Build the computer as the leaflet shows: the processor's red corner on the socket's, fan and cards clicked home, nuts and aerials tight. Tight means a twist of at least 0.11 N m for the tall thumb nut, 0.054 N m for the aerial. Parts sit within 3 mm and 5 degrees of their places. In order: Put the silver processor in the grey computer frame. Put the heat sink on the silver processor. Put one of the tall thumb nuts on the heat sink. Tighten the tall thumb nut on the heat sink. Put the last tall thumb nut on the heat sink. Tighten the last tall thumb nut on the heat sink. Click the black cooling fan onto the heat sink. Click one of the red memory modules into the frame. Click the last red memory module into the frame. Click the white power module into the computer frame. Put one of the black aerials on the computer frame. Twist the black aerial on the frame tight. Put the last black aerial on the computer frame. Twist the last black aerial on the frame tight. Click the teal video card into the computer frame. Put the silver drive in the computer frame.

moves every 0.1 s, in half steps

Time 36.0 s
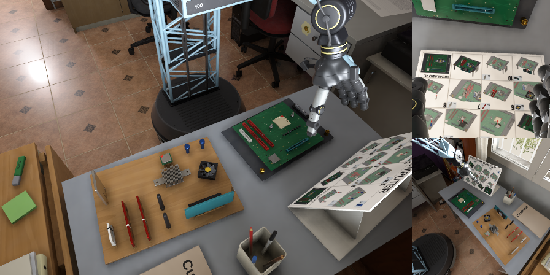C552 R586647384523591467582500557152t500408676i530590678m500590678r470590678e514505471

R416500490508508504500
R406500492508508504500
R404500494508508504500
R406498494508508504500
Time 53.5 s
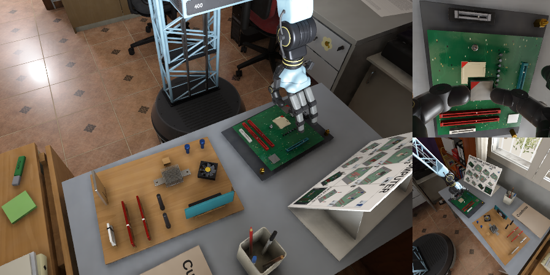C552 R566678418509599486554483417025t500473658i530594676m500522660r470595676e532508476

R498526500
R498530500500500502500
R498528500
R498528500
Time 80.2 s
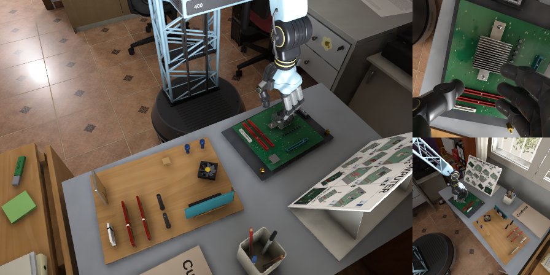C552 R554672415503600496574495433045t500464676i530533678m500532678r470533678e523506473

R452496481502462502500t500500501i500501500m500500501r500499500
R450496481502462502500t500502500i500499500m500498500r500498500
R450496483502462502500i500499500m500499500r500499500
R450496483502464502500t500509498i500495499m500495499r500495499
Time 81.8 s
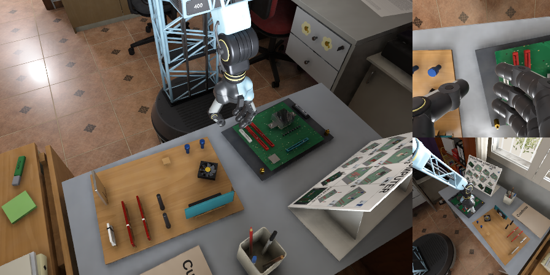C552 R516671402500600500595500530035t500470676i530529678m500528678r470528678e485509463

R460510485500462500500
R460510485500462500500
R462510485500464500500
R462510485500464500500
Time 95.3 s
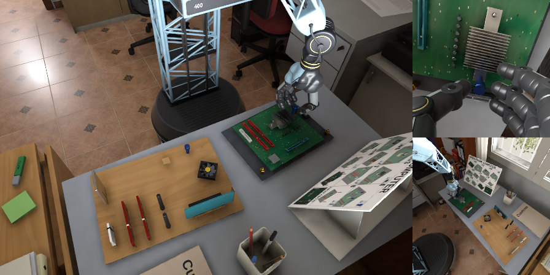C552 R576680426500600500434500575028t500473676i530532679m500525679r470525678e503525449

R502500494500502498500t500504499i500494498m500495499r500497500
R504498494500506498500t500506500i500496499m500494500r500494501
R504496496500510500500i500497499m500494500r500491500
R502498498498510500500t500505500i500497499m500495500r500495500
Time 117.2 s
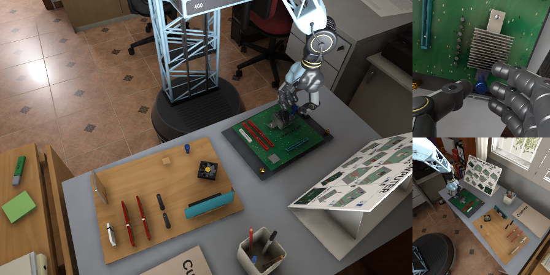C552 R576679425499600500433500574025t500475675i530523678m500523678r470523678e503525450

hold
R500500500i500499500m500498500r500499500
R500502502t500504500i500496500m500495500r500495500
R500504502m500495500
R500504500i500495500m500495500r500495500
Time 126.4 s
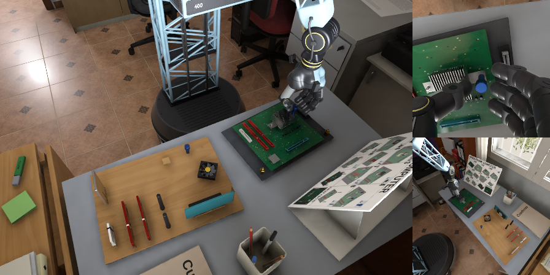C552 R577679425500600500593500537025t500475676i530523678m500523678r470522678e527514466

R500500498500394500500
R500498498500394498500
R498498500500394500500
R498500500500394500500
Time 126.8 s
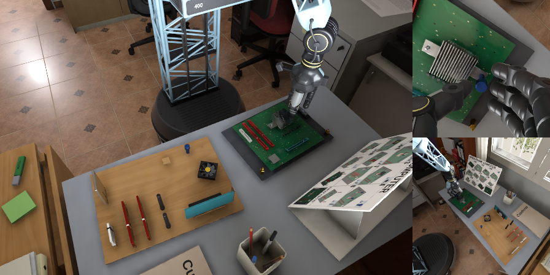C552 R577679425500600500550500587025t500475676i530523678m500523678r470522678e518517460

R500502502500394500500
R500502502500394500500
R500500500500396500500
R500500500502402500500
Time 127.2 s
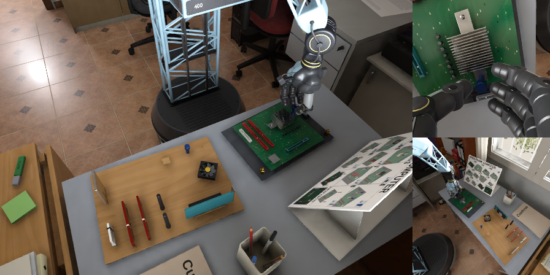C552 R577680425500600500468500595025t500475676i530523678m500523678r470522678e508521454

R500500500502424500500
R500502500500450498500
R502500500500476498500
R500500502500492500500
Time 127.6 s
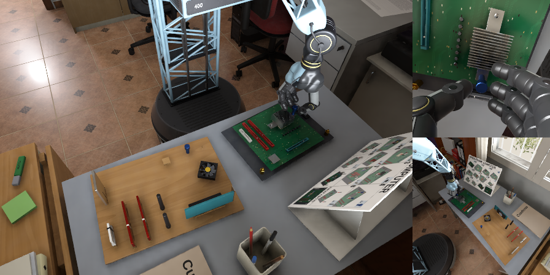C552 R577680425500600500434500575025t500475676i530523678m500523678r470522678e503524450

hold
hold
R500502500t500501500i500498500m500499500
R500504498t500505500i500494500m500495500r500496501
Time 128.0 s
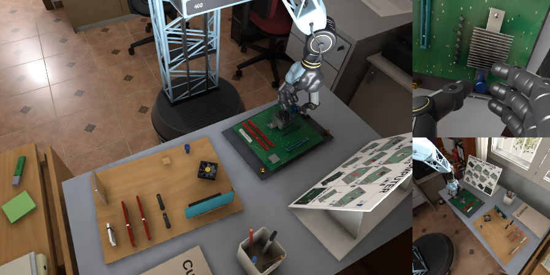C552 R576680425500600500433500574025t500475676i530523678m500523678r470522678e503525450

hold
Rt500505500i500494500m500495500r500495500
Rt500505500m500495500r500495500
Rt500502499i500499499m500499499r500499499
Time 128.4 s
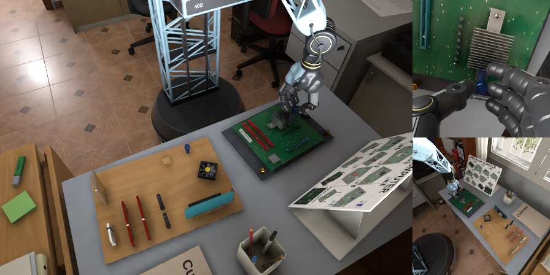C552 R577680425500600500433500574015t500480676i530516678m500519679r470517678e503525450

Rt500504498i500498499m500497499r500498499
Rt500507496i500497498m500495497r500497498
R498500500500502500500t500507497m500495498
R498500502500510500500t500508497i500497499m500494498r500497499
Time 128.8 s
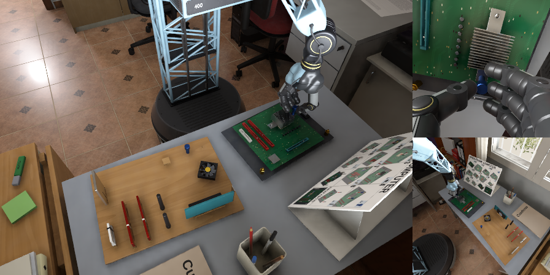C552 R577680425500600500434500575013t500482675i530513677m500519678r470514677e503525450

R500500502500522500500t500507498
R500498502500544500500
R498498502500564500500
R498498502500576500500i500499500m500493498
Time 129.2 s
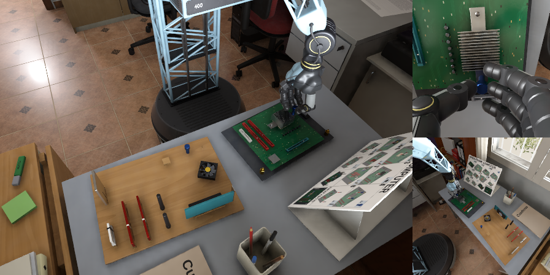C552 R577680425500600500463500593013t500482675i530511676m500519678r470513676e507523452

R500498502500580500500r500499500
R500500502500584500500
R500498502500584500500
R500498502500584500500
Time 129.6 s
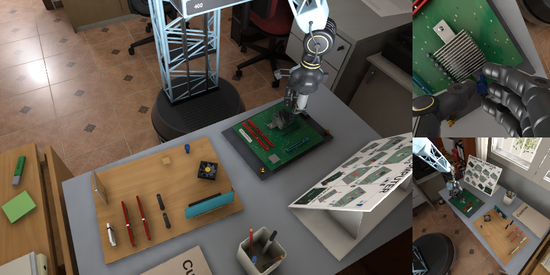C552 R576680425500600500521500598013t500482675i530511676m500519678r470512676e514519457

R500500502500582500500t500508497
R500498502500582502500
R502498502500582502500
R502500502500584500500
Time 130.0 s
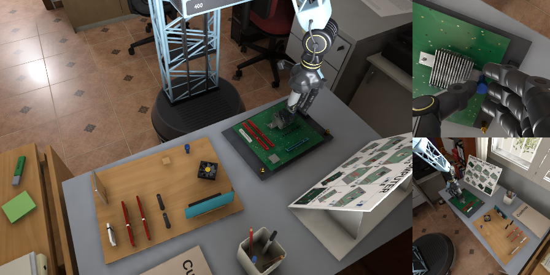C552 R576680425500600500571500570013t500482675i530511676m500518678r470512676e521516462

R502500502500584500500
R500500500500582500500
R502500500500582500500
R500500500500584500500
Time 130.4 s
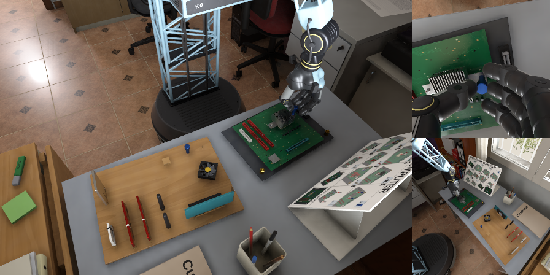C552 R576680425500600500598500519013t500482675i530511676m500519678r470512676e528514467

R502500500500584500500m500493498
R502498500500582500500
R502498500500582500500
R502498500500582500500
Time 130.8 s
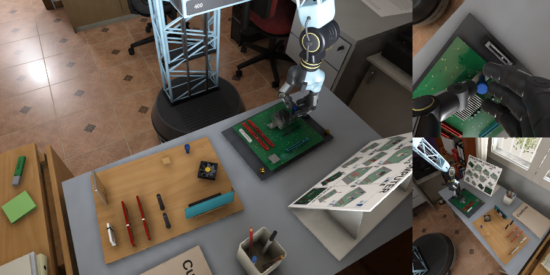C552 R576680425500600501592500461013t500482675i530511676m500519678r470512676e535513471

R502500500500582502500
R502500498500582502500
R502500498498582500500
R500498498498582500500
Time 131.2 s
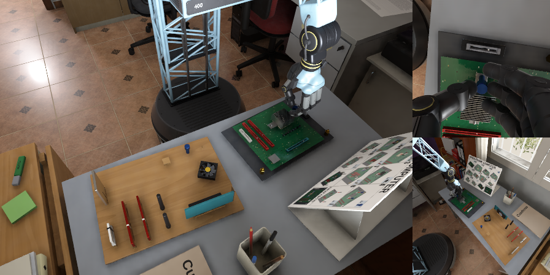C552 R576680426500600500556500417013t500482675i530511676m500519678r470512676e542513476

R502498498500582500500
R502498498500582500500
R500498498500582500500
R500498498500584500500
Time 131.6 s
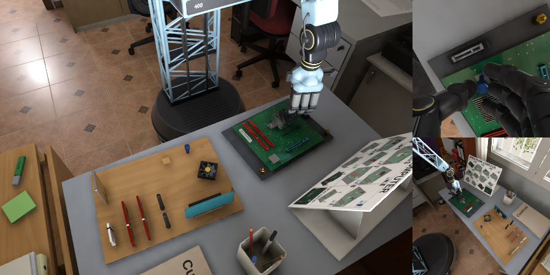C552 R576680426500600500500500400013t500482675i530511676m500519678r470512676e549513481

R500500498500584500500m500492497
R500500498500582502500
R498498498500582502500
R498500498500582500500
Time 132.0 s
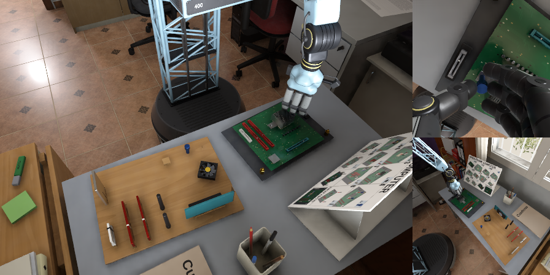C552 R577680426500600501445501417013t500482675i530511676m500518678r470512676e556515486

R498500500498582500500t500507498
R498500500498582500500
R498500500500582502500
R498500500500582500500
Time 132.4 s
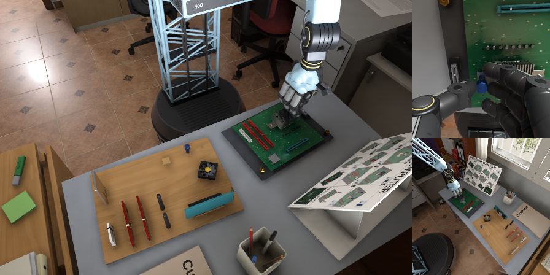C552 R577680426500600500408500461013t500482676i530511676m500518678r470512676e563517492

R498500498500582500500t500508497i500499500r500499500
R496498500500582500500
R498500500500582502500
R498500500500582502500
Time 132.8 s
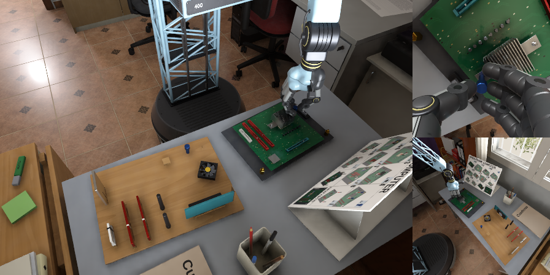C552 R577680425500600500402500519013t500482676i530510676m500518678r470511676e570520497

R496500500500580500500e539524529
R496500500500578500500
R498500500500572500500
R498500500500556500500
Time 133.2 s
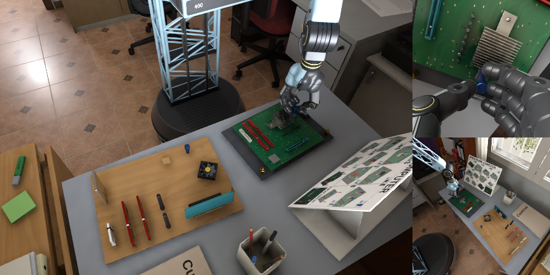C552 R577680425500600500425500566013t500482675i530510676m500518678r470511676e577525503

R498500500500536500500
R498500502500516502500
hold
R498500502500500500500
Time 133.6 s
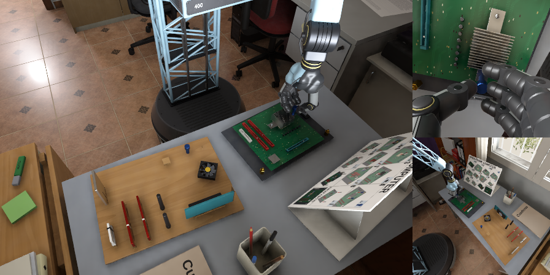C552 R577680425500600500433500575013t500482675i530510676m500518678r470511676e580526504

hold
hold
R500498502t500506498m500494498
R500496500t500502499m500498499
Rt500499500m500501500
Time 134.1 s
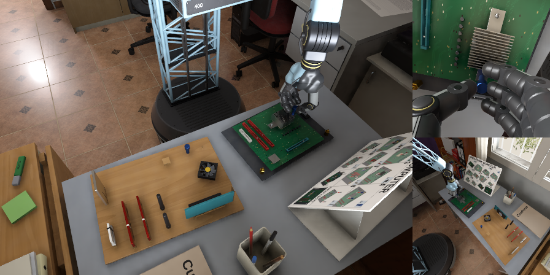C552 R577680425500600500433500575013t500482676i530510676m500519678r470511676e579526504

R500496502500496500500i500501500r500501500
R500498502500486500500t500499500i500502500r500502500
R500498502500470500500t500499500m500501500
R498500500500442500500t500497500i500504500m500503500r500504500
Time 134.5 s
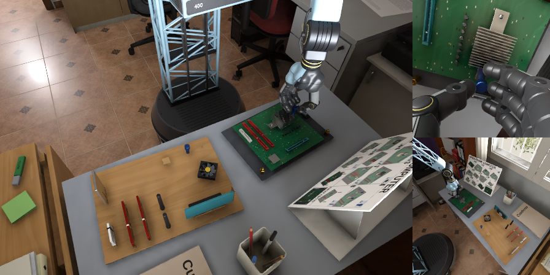C552 R577680425500600500429500570016t500480676i530511676m500520678r470512676e578525504

R498500500500416500500t500494500i500509501m500505500r500508501
R498500498500402500500t500495500i500509501m500504500r500508501
R500498498500398500500t500497500i500507501m500501500r500507501
R500498500500396500500i500504501r500504501
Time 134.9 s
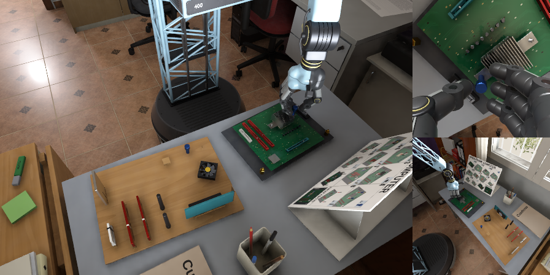C552 R576680425500600500400500509026t500475676i530520677m500524678r470521677e570520497

R500498500500394500500
R498500500502394500500i500502501
R500500500502394500500
R500498500500394500500i500501500
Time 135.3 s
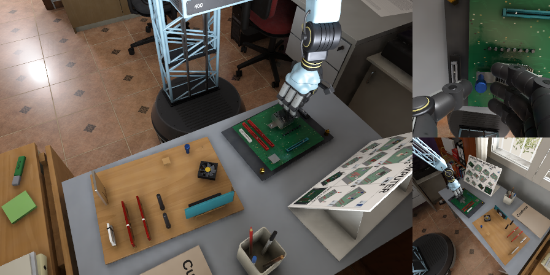C552 R576680425500600500421500438025t500475676i530523678m500523678r470522678e561516490

R500498500500394500500
R500498500500394500500
R498500498500394498500
R498500500502394498500
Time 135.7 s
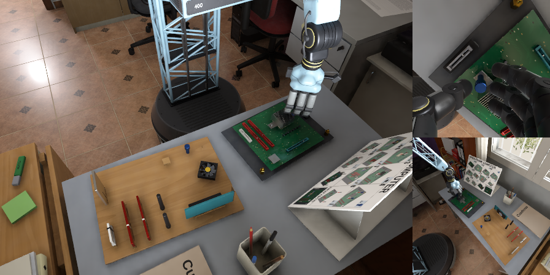C552 R577679425500600499476499403025t500475676i530523678m500523678r470522678e552513484

R498500500502394500500
R500500500500392500500
R502500500500392500500e461498473
R500500500500394500500
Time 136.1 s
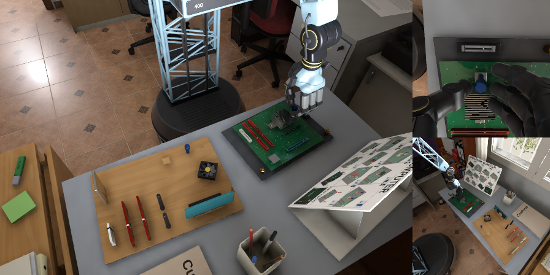C552 R576680425500600500550500413025t500475676i530523678m500523678r470522678e543513477

R500500500502394500500
R498500500502394500500
R498500500500394500500
R500500502500394500500
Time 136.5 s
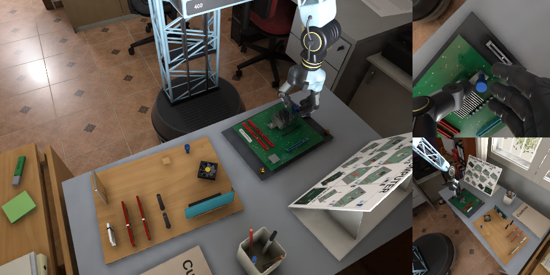C552 R576680425500600500598500481025t500475676i530523678m500523678r470522678e534513471

R500500500500394500500
R500500498502394500500
R500500500502394500500
R500500502500394498500
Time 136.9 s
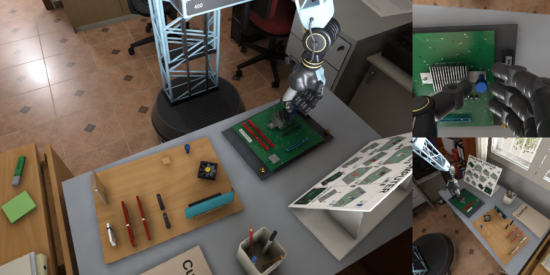C552 R577680425499600500584501554025t500475676i530523678m500523678r470522678e525515465

R498500500500394498500
R498500500500394500500
R500500500500394500500
R500500502500394500500
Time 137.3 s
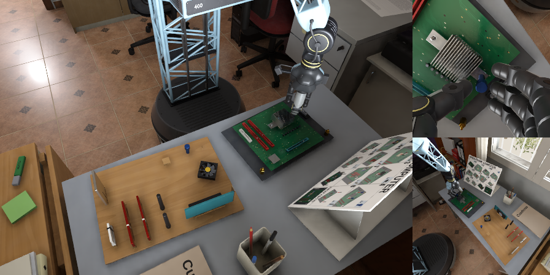C552 R577680425500600500524500597025t500475676i530523678m500523678r470522678e515518458

R500500500500394500500
R500500500500396500500
R500502500502402500500
R500500500502424500500
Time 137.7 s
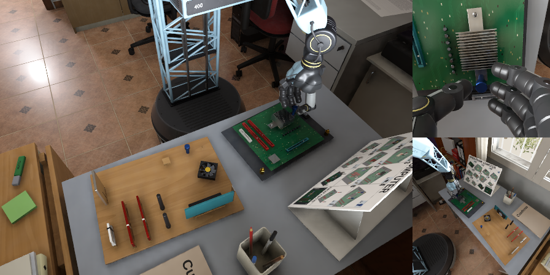C552 R576679425500600500452500588025t500475676i530523678m500523678r470522678e506523452

R500502500500450500500
R502500500500476498500
hold
R500500500500500500500
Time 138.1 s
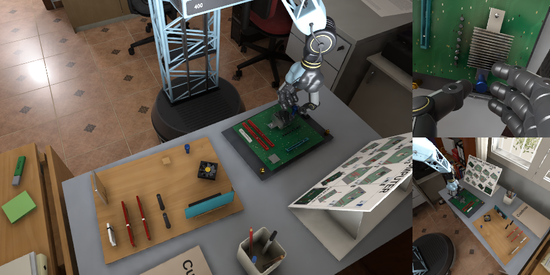C552 R577680425500600500433500574025t500475676i530523678m500523678r470522678e502525450

hold
R500500502500500500500
Rt500501500i500499500m500498500r500499500
R500502500t500505500i500495500m500495500r500496500
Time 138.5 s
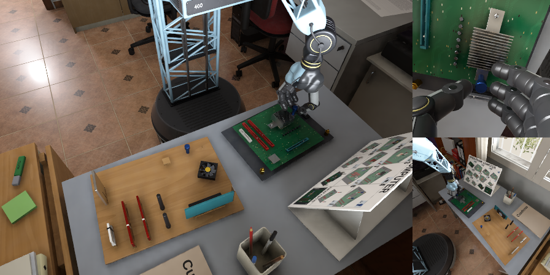C552 R576680425500600500433500574025t500475676i530523678m500523678r470522678e503525450

R500504500m500495500
R500504500t500505500i500495500m500495500r500496500
Rt500505500i500495500m500495500r500496500
Rt500502499i500499500m500498499r500499500
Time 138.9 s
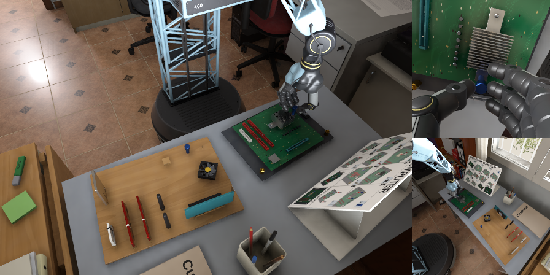C552 R576680425500600500433500575015t500480676i530517678m500518679r470518678e503525450

Rt500505498i500499499m500497498r500499499
Rt500509496i500498498m500495497r500497498
Rm500495498
Ri500497499m500494498
R500498500500508500500r500499500
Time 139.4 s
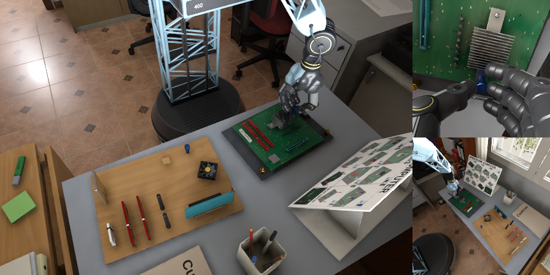C552 R577680425500600500433500575013t500481675i530514676m500518678r470514676e503525449

R500498500500520500500
R498498502500540500500
R498498502500558500500m500493498
R498498502500572500500
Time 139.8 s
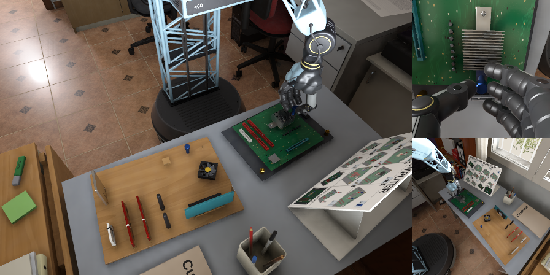C552 R577680425500600500449500586013t500482675i530513676m500518678r470514676e506523452

R498498500500578500500
R500498502500580500500
R500498502500580500500
R500498502500580502500
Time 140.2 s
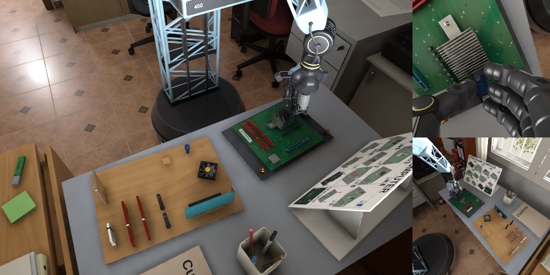C552 R576680425500600500508500600013t500482675i530513676m500518678r470514676e513519456

R500500500500580502500
R500500500500580500500
R500498500500580500500t500507498
R500498502500580500500
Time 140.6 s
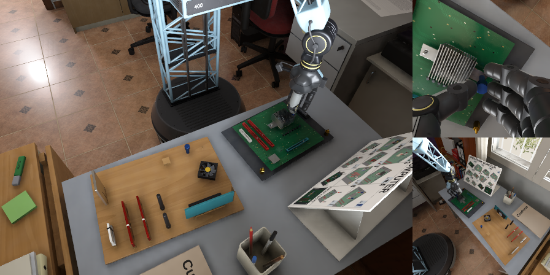C552 R576680425500600500561500579013t500482675i530513676m500518678r470514676e520517461

R502500500500580500500
R500500500500576500500r500499500
R502498500500570500500m500492497
R502498500500554502500
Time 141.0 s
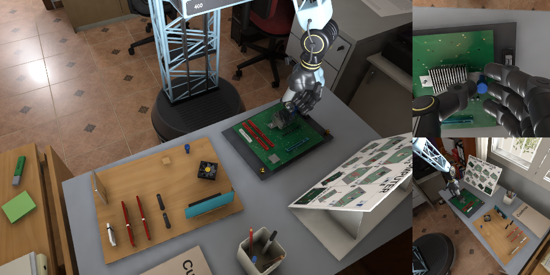C552 R576680425500600500593499537013t500482675i530513676m500518678r470513676e526515465

R502500502500536502500
R500500502500516500500m500492498
Rt500508497m500493498
R502500502500500500500
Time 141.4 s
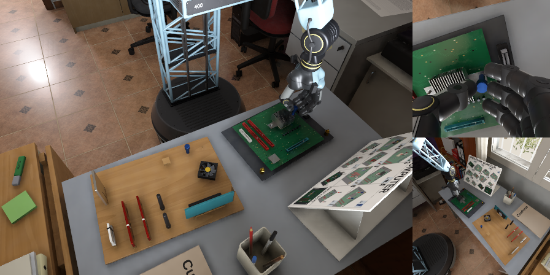C552 R576680425500600500598500520013t500482675i530513676m500518678r470513676e529514467

R502500502
hold
hold
R502500502500508500500
